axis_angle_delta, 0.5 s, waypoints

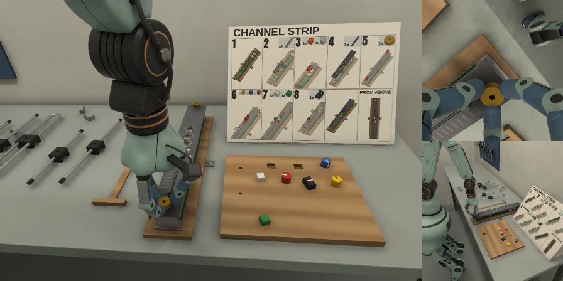R 258 -12 65, 0 0 -100, -60 80 0, 17, tips 0 -17 146, 14 8 146, -14 8 147. Base. Camera -8 -226 404, 76 34 -56, 38 -92 -5

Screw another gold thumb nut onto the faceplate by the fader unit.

position: 0.1 0.0 -0.4; gripper: 0.2; thumb: 0.0 0.8 -0.4; index: -0.9 -0.6 -0.5; middle: 1.0 -0.5 -0.5
